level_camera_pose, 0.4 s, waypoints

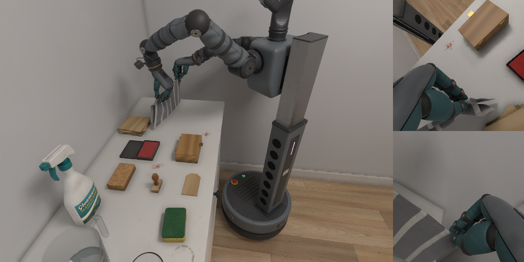R -113 483 1124, -35 93 12, -89 -36 26, 0, tips 15 40 124, 21 51 126, 5 49 125, -12 47 122, -28 49 109. L -178 482 887, -35 93 10, -90 -36 26, 0, tips 15 -40 125, 22 -52 126, 8 -50 127, -13 -47 122, -27 -49 109. Camera 1461, -2 60 80, 100 3 0
R472621531465593512411464526000t500500500i500500500m500500500r500500500l500500500 L455621472465593510410464526000t500500500i500500500m500500500r500500500l500500500

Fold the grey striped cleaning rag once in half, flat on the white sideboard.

R468615533460591513413458527000t505532484i498478490m499492495r500501500l500501500 L449615474460591512413458527001t504463481i497520491m497513493
